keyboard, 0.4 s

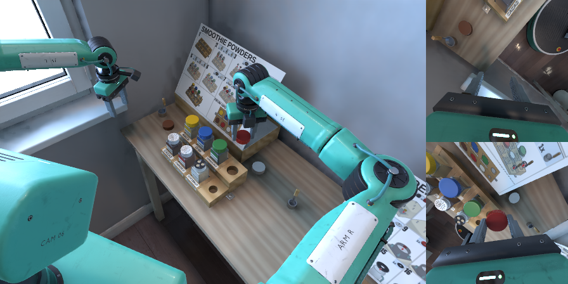R 107 624 579, 0 100 0, 99 -1 15, 47. L -312 633 712, 0 100 0, -35 0 -94, 62. Base. Camera 1624, 2 75 66, 100 -2 0

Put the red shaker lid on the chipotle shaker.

R> a81 w7 q8 x3
